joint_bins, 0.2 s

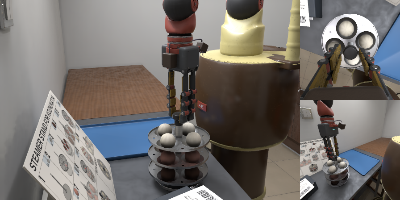R joints -32 8 41 100 0 31 16, 438 253 211, -1 -1 -100, 28 -96 0, 43. Torso joints 355. Camera 799 912 490, -37 -88 -31, -92 39 -2

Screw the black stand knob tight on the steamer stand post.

127 128 128 128 127 128 49 83 128
